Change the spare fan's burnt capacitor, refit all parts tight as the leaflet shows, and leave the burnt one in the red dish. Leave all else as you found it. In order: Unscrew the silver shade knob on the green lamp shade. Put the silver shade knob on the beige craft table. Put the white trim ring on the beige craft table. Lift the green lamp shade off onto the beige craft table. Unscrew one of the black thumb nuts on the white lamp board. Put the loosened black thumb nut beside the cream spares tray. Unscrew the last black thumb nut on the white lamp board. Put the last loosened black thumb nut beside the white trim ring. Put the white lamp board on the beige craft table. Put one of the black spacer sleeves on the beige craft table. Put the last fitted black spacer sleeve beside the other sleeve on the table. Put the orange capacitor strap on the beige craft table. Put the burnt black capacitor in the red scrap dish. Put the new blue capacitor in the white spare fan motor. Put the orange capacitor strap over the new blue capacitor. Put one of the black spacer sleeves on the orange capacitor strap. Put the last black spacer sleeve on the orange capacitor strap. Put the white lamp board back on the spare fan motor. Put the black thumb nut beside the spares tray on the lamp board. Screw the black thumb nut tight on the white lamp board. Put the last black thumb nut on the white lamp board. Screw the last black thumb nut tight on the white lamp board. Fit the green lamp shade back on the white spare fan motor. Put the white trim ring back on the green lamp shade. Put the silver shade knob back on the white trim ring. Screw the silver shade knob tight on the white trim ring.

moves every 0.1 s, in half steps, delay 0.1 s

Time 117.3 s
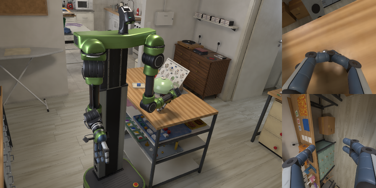C527 R471702462525578443455562565072t500455646i512544647m488544647e439717575 L562763695441578480495521598000t500511644i512521603m488472650e532718631

Lt500507501m500497499
Lt500508502m500497499
Lt500508502m500498499
Lt500508501m500499499
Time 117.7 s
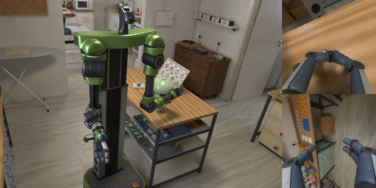C527 R471702462525578443455562565072t500455646i512544647m488544647e439717575 L562763695441578480495521598006t500518644i512521603m488468649e532718631

Lt500507501
L499502502t500507500m500500499
Lt500508501m500501499
Lt500508501
Lt500510501m500502499
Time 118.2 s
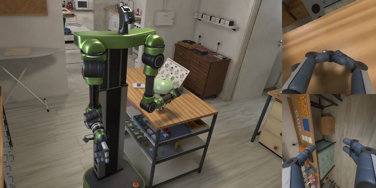C527 R470702461525578443455562565072t500455646i512544647m488544647e439717575 L562763695441578480495521598013t500524645i512521603m488468648e532718631

Lt500511502m500501499
L499500502t500519501
L500486503t500523501
L503468502t500525500
L506454505
